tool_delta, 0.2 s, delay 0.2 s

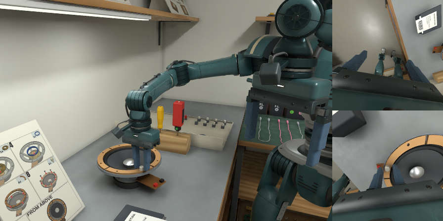R -69 411 723, 3 100 -3, -86 4 50, 28. L 201 188 412, 0 100 0, -55 0 83, 110. Base. Camera 524, 1 30 95, 100 -2 0

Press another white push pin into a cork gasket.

R497502475500500501500 B500500500
